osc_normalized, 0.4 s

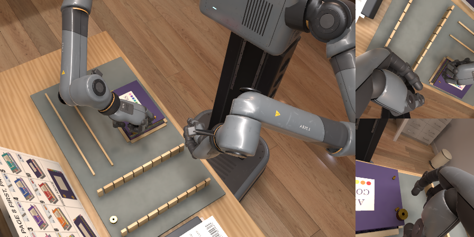R 443 -100 80, -1 0 -100, -63 78 1, 34, tips 18 14 111, 27 85 121, 6 44 75, -13 40 66. L 432 85 257, -50 -79 -36, -34 -20 92, 5, tips 17 -36 124, 24 -58 124, 6 -58 124, -14 -58 121. Camera 903 357 1091, -47 -31 -83, -63 77 6

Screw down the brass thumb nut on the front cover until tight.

[-0.001, -0.005, -0.045, 0.000, 0.000, 0.000, 0.57, -0.001, 0.035, -0.004, -0.002, -0.047, -0.032, 0.000, 0.000, 0.000, 0.000, 0.000, 0.000, 0.000, 0.000, 0.000, 0.000, 0.000, 0.000, 0.89, 0.000, 0.000, 0.000, 0.000, 0.000, 0.000, 0.000, 0.000, 0.000, 0.000, 0.000, 0.000]
